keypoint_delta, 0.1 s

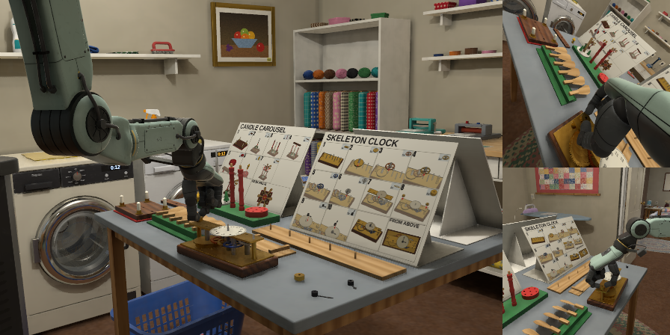R -136 338 1256, 0 100 0, 34 0 94, 6, tips 21 37 128, 24 72 130, 8 54 76, -14 51 67. Base. Camera 415, 0 16 99, 100 3 0

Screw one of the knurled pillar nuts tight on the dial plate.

R498502501499501506502501491t502507498i501493497m500500500r500500500 B500500500
